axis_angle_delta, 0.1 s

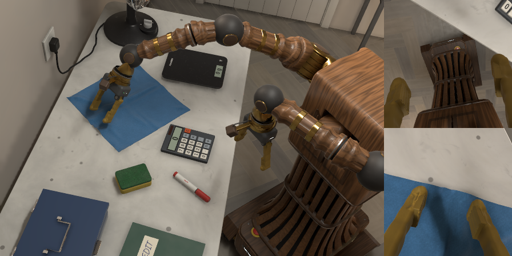R 667 -490 792, 57 9 -81, 16 -99 0, 52. L 425 -62 920, 0 0 -100, 0 -100 0, 100. Camera 1096 444 1965, -42 -48 -77, -82 56 10

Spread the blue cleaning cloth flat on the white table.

right position: -0.1 5.5 0.8; rotation: 0.00 0.01 1.00 18.1; gripper: 3.7
left position: 0.0 0.0 0.0; rotation: -0.43 -0.90 0.04 0.1
